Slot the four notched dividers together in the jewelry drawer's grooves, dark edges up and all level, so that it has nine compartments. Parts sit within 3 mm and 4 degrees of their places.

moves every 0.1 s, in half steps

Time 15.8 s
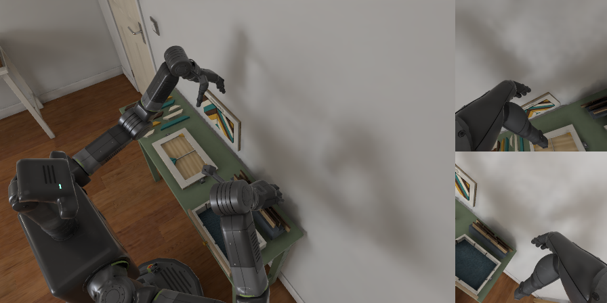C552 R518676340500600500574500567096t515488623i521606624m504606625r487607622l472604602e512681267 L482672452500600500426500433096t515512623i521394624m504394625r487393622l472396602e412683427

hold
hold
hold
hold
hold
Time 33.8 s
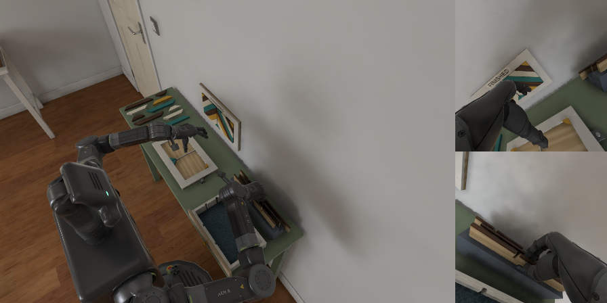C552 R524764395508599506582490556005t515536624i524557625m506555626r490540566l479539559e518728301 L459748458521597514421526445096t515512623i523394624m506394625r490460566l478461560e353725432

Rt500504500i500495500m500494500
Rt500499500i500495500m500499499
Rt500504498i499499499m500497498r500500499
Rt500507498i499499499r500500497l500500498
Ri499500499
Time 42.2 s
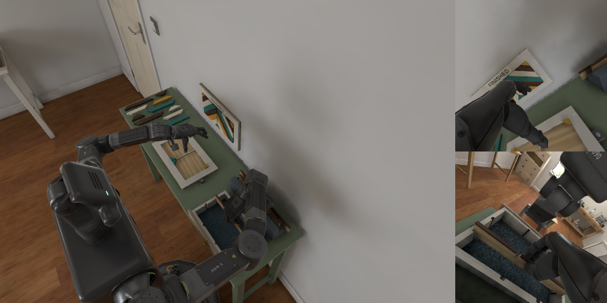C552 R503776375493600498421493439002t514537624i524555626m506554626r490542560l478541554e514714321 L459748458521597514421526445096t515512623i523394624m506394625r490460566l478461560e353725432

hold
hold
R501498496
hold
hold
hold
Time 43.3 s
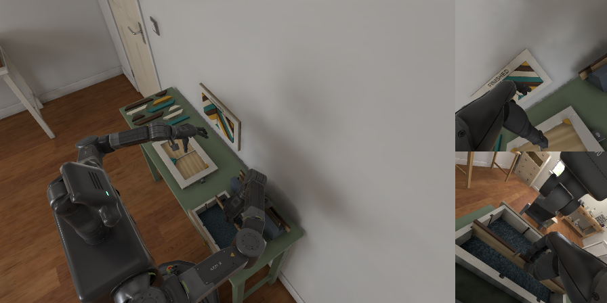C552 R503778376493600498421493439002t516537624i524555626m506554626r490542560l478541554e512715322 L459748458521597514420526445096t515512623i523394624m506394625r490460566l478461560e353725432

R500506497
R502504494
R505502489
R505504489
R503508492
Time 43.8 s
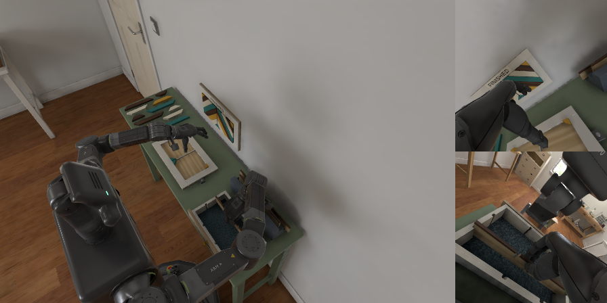C552 R503779375493600498421493439002t514537624i524555626m506554626r490542560l478541554e512716321 L459748458521597514421526445096t515512623i523394624m506394625r490460566l478461560e352725431

R497506500
R494502505t502506498
R494502505
R496504502e495496511
R502504494
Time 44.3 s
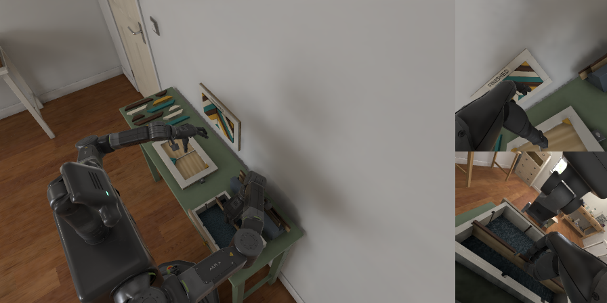C552 R502781376493600498421493439002t517537624i524555626m506554626r490542560l478541554e511716323 L459748458521597514420526445096t515512623i523394624m506394625r490460566l478461560e353725432

R505500489t499505499i500497499
R506502487
R503506492
R501510496
R500510497
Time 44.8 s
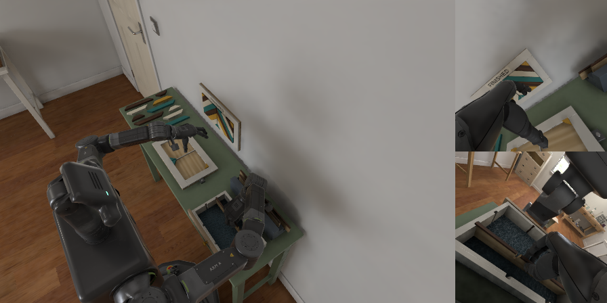C552 R503783375493600498421493439002t515536625i524555626m506554626r490542560l478541554e512717322 L459748458521597514421526445096t515512623i523394624m506394625r490460566l478461560e353725432

hold
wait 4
R500498497t501503499i500499499m500498499
Rt499500500i500499500m500499500 L503498495t500497501i501506501m500503500
R500496497t500499500i500501500m500501500 L517500483499500502500t500492501i501511501m500508500
R500490497t500498500i500502500m500502500 L536502466497500505500t500488501i500514501m500512500
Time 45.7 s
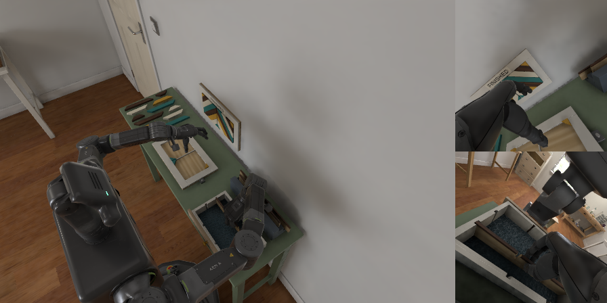C552 R503783375493600498421493439004t515535625i524555626m506554626r490542560l478541554e511717322 L460748457521597514420525445095t515509624i524401625m506397625r490460566l478461560e354726432

R501472498t500498500i500503500m500503500 L558502448494500508500t500488500i500512500m500512500
R502452497t500497500i500504500m500503500 L577504435492500511500t500489500i500511500m500512500
R508432489500506500500t500494500i500508500m500509500r500500502l500500502 L589504425491500513500t500488500i500511500m500512500
R514426476499516502500t500496500r500498503e539468459 L590504424492500514500t500486500i500512500m500512500
R529438452499534502500r500498503l500500503e553476427 L588504423492500514500t500488500i500512500m500512500
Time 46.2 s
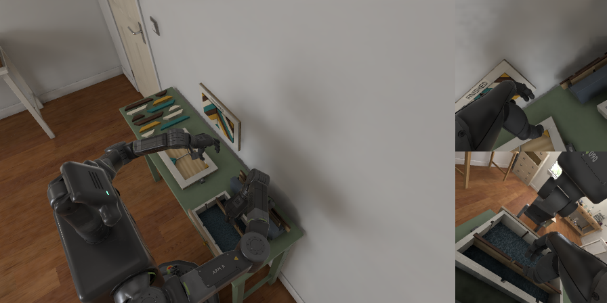C552 R505771373493600498419493442018t515530625i524563626m506562626r490541562l478540555e517712317 L478750441511599507419513443056t515489624i524420626m506417625r490460566l478461560e381737433

R541456431499550502500m500502500r500499503e559488395 L589504421491502513500t500489500i500512500m500512500
R547470418499560502500l500500502e555498375 L588504423492502511500t500490500i500513500m500512500
R548476417499562502500i499500500m500500499r500500502e543498372 L588506423492500511500t500491500i500511500m500512500
R548478417499562502500r500500502e533494369 L588506423492500511500t500490500i500506500m500510500
R550476418499562502500l500499501 L589506425491500513500t500491500i500503500m500505500
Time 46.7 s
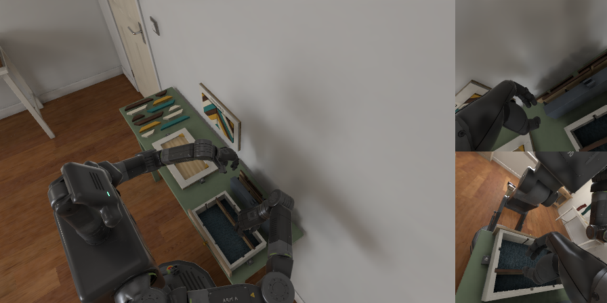C552 R516763354492600501401493488020t515529625i524564626m506564625r490540565l478540558e529710287 L501752422500600500418500443023t515474624i524437626m506435626r490460566l478461560e413740426

R550478418499560502500l501499502 L588506427491500513500t500496500m500503500
R550476418499560502500 L589506425492500511500t500501500i500501500
R548478421500560503500 L587506424492500511500t500497499i499503499m500504499r500500499l501499499e595466454
R547478418500562503500 L585510427492502511500t500498500i500500499m500501500r500501500l501500500e586446467
R547478418499560502500 L570522449494500508500r500500501e563450480
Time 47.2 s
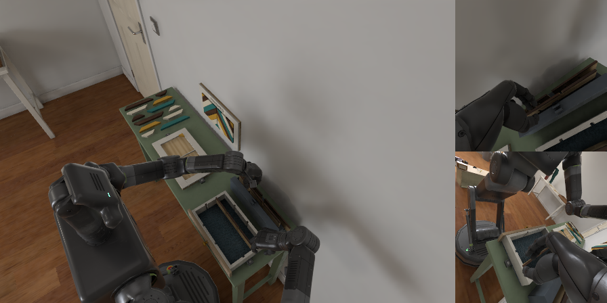C552 R529758334492600505409491540020t515529625i523564626m506564625r490540566l479539560e528707255 L523754402488599492418485444013t515468624i523440625m506440625r490460565l479461559e438733414

R548476421499560502500 L551536472495500504500i500499500r500500501e539472479
R543478428499556502500 L527542492
R537478436500550500500 L513534502498500499500
R527484451500538500500 L503524507
R518488467500526500500 L501514506
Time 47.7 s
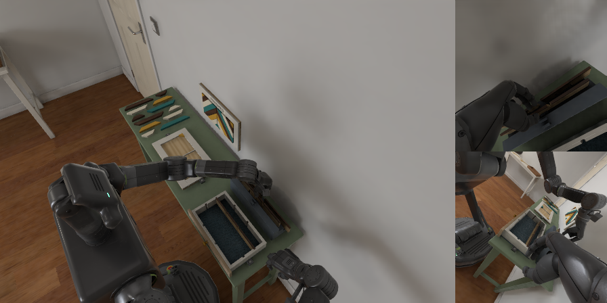C552 R539753318494600507434490574020t515529625i523564626m506564625r490540566l479539560e520701233 L531762399485598490419482445014t515468624i523439625m506439625r490460566l479461560e443730410

R511494481500516500500
R507494490500510500500 L499502502
R502496494
R498496499500502500500
R497498500
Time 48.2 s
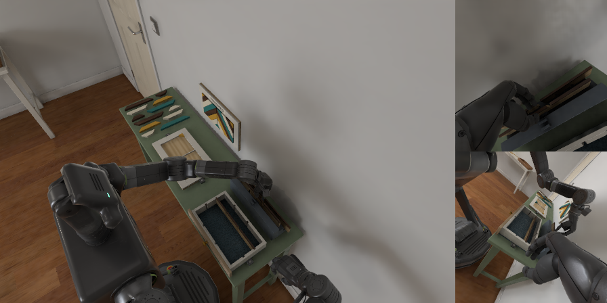C552 R542752314494599508443490582020t515529625i523564626m506564625r490540566l479539560e518700229 L531764399486598490419483445014t515468624i523439625m506439625r490460566l479461560e443731410

R497498500
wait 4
R495496504 L494496501
hold
hold
R497498500
hold
hold
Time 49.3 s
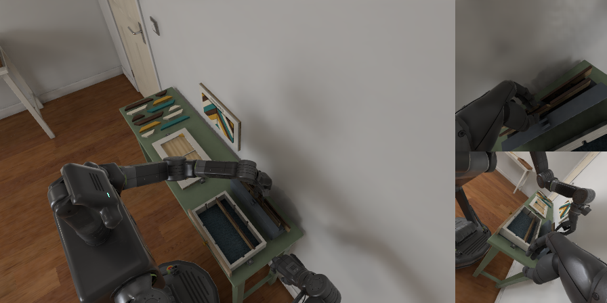C552 R542752314494599508443490582020t515529625i523564626m506564625r490540566l479539560e518700229 L531764399486598490419483445014t515468624i523439625m506439625r490460566l479461560e443731410

L497496500
hold
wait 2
L496512499
L496524499
L496530499
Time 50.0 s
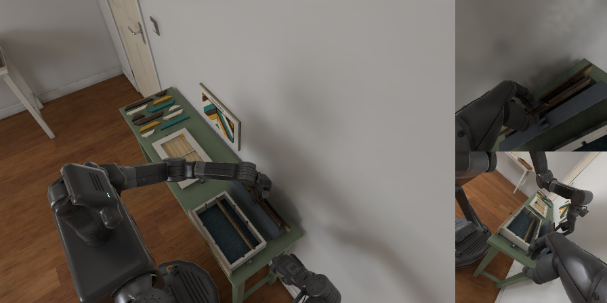C552 R542752314494599508443490582020t515529625i523564626m506564625r490540566l479539560e518700229 L531767399486598490419483445014t515468624i523439625m506439625r490460566l479461560e442732410

L497524500500502500500
L498518499
L499510502t500497500i500501501m500503500
L497504500t500495500i500504501m500505500
Lt500495500m500505500
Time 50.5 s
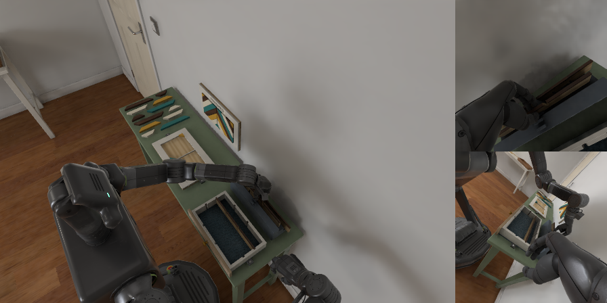C552 R542752314494599508443490582020t515529625i523564626m506564625r490540566l479539560e518700229 L531770399485598490418482445008t515465625i523441626m506442626r490460566l479461560e442733409

L497498500t500495500i500507500m500505500
Lt500495500i500507500m500505500
Lt500498499i500503499m500501499
Lt500494498i499503498m500502498r500500498l500499498
Li499502497r500500497l500500497
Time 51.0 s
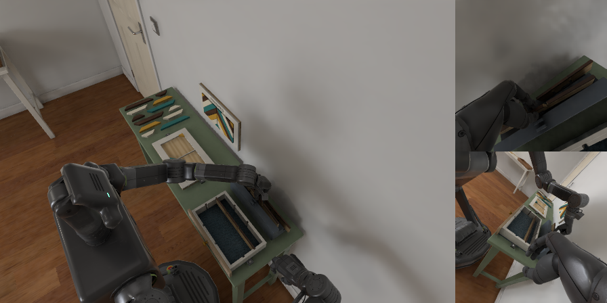C552 R542752314494599508443490582020t515529625i523564626m506564625r490540566l479539560e518700229 L531770399485598490418482445003t515464625i523446627m506445625r490460566l479461559e442733409

Li500500498
Lt501493498r500500497l500500497
L497494500
L497480500
L497462500t501495498i499503499r500499498l500499499
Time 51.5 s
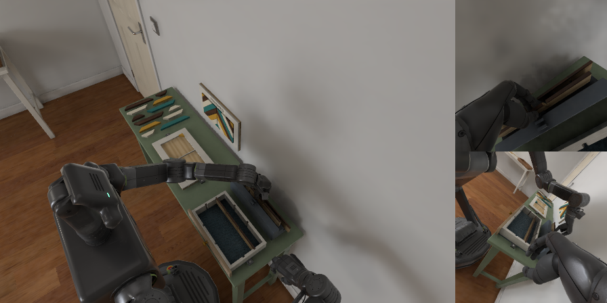C552 R542752314494599508443490582020t515529625i523564626m506564625r490540566l479539560e518700229 L531768399485598490418483445003t515462624i524444625m506444625r490460562l479461555e442733409

L497450500
L492446497500500497500
L473452483503500492500
R495498504 L448464473510498485500
R491498520500508500500 L425474482513498482500e444530534
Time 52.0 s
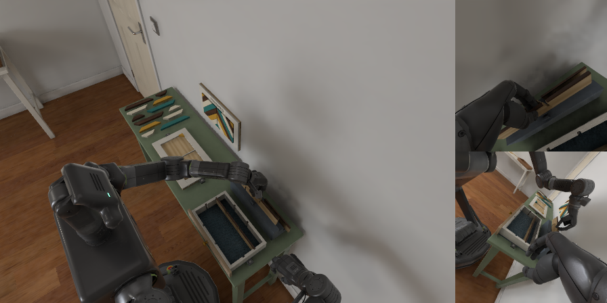C552 R542753314494599508443490582020t515529625i523564626m506564625r490540566l479539560e518700229 L525758396493600495417491444003t515462624i523444625m506444625r491459560l479460555e439733412

R486500544498518499500 L412478507513498482500e429526546
R483502573498530499500 L410482542510500485500e418518555
R478504594498540499500e519502533 L416486568507500490500e412508556
R476506605498544499500e523500540 L420486583506500492500
R475506609498546499500 L419486585506500492500
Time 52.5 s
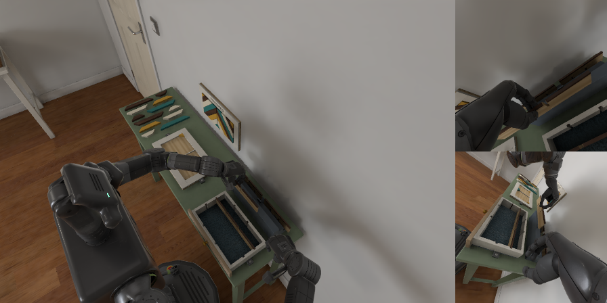C552 R538754335497600507470492595020t515529625i523564626m506564625r490540566l479539560e522701236 L504754410504600502417505444003t515462624i523445625m506444625r491459560l479460555e418737426

R475508609498548499500 L418486582506500492500
R472506610500548497500 L417486581506500492500
R473506608500548497500 L418484579506498492500
R475506609501546498500 L420484580506498492500
R475506609500548500500 L419486580506500492500
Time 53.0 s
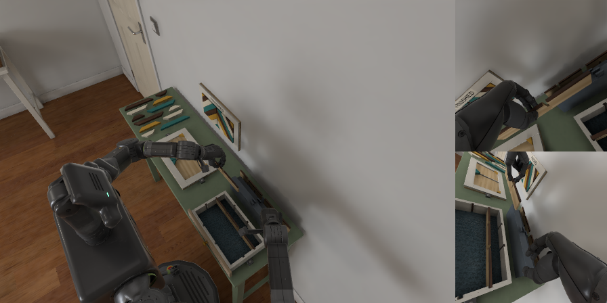C552 R532756360500600507506493600020t515529625i523564626m506564625r490540566l479539560e529704255 L487751428511599507419513443003t515462624i523445625m506444625r491459560l479460555e390733436

R477506610498548499500 L419486580507500493500e379446523
R477506610498548499500 L420484580507500493500
R477508610498548499500 L419484580506498492500
R477506606498548499500e484518631 L427486573504500491500
R476508608498548499500e473514637 L437488563505500493500
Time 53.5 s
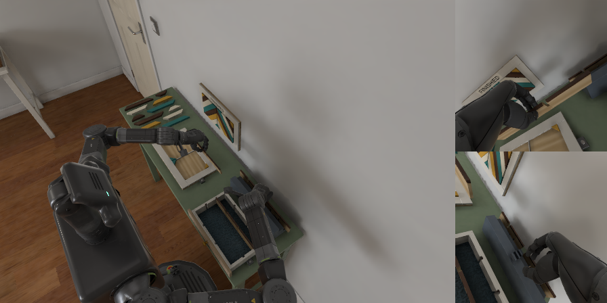C552 R526759391501600504549496587020t515529625i523564626m506564625r490540566l479539560e530709285 L466747451519597512420523445003t515462624i523445625m506444625r491459560l479460555e361717439

R478506609498548499500e460512638 L452488547503500495500
R479508607498548499500e447510639 L468492529502498497500
R481508604498548499500e435504635 L481494516
R482512599498544499500e422502629 L489496509501500498500
R489526578500534497500e426506602 L492494504
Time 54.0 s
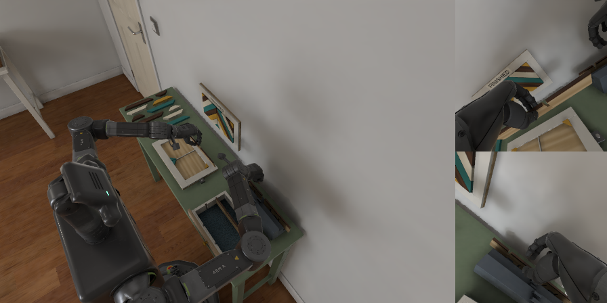C552 R521761418502600502578497562020t515529625i523564626m506564625r490540566l479539560e516711319 L459746458521597514421525445003t515462624i523445625m506444625r491459560l479460555e351705438

R499538550500522497500 L496496499
R508542523
R510532507500504500500
R507522500
R503512500
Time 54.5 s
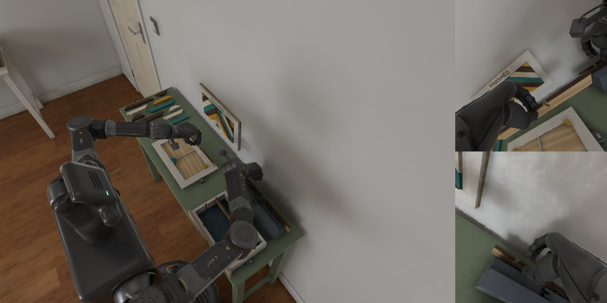C552 R523770423502600501583497556020t515529625i523564626m506564625r490540566l479539560e507714328 L459746458521597514421525445003t515462624i523445625m506444625r491459560l479460555e350704438

R500506500
hold
hold
Li500502500
hold
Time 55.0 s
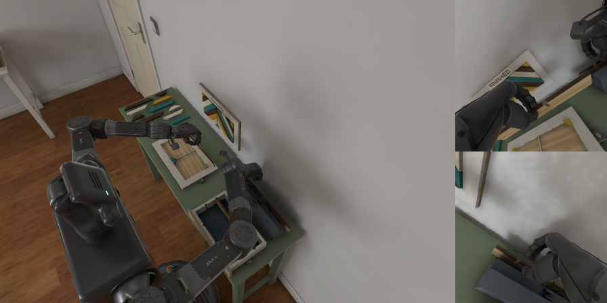C552 R523771423503600501583497556020t515529625i523564626m506564625r490540566l479539560e507714329 L459746458521597514421525445003t515462624i524444626m506444625r491459560l479460555e350704438

hold
hold
hold
hold
R502496494 L502496494
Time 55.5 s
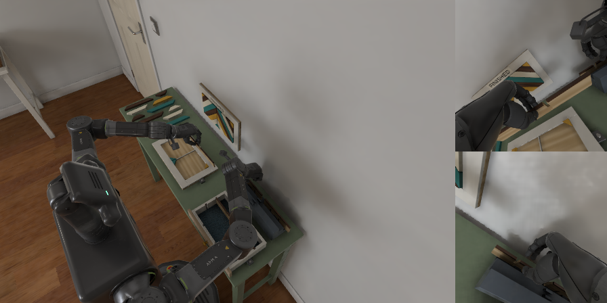C552 R523771423503600501583497556020t515529625i523564626m506564625r490540566l479539560e507714329 L459746458521597514421525445003t516462624i524444626m506444625r491459560l479460555e350704438

hold
hold
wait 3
R500498497
hold
hold
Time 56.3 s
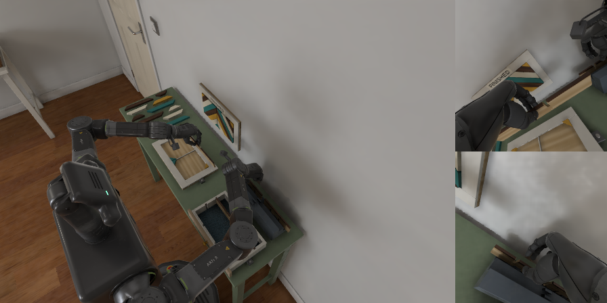C552 R523770423503600501583497556020t515529625i523564626m506564625r490540566l479539560e507714328 L459746458521597514421525445003t516462624i524444626m506444625r491459560l479460555e351704438

R500510497503500500500
R500524497
R500530497
R500522497
R500516497
